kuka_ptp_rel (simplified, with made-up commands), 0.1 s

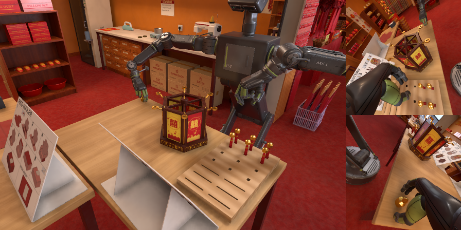R joints 93 84 -126 69 143 -68 -112, 342 -527 -8, 0 0 -100, 25 97 0, 58, tips 15 10 124, 24 83 126, 6 83 125, -10 40 66, -21 39 60. L joints 108 71 -92 118 110 -65 -13, 400 216 238, 0 1 -100, -49 87 1, 24, tips 15 -27 124, 24 -67 125, 6 -66 126, -10 -40 66, -22 -39 60. Torso joints 408. Base. Camera 1169 531 626, -63 -59 -50, -68 73 0

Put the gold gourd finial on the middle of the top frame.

R: PTP_REL {A1 -0.18, A2 -0.11, A3 -0.02, A4 -0.12, A5 0.18, A6 0.09, A7 -0.16}
R: GRIP(44.6)
R: SET_thumb({thumb_x 0.0, thumb_y 5.9, thumb_z 0.0})
R: SET_index({index_x 0.0, index_y -6.0, index_z 0.0})
R: SET_middle({middle_x 0.0, middle_y -5.9, middle_z 0.0})
L: GRIP(24.3)
